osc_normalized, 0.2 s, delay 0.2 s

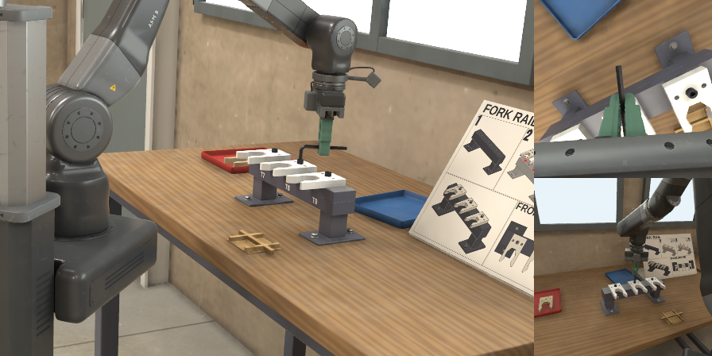R 446 -360 147, 0 0 -100, -92 -39 0, 5. Base. Camera -1254 -716 529, 93 26 -25, 28 -96 6

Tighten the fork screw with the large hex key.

[-0.020, -0.005, 0.005, 0.000, 0.003, -0.097, 1.00, 0.000, 0.000, 0.000]
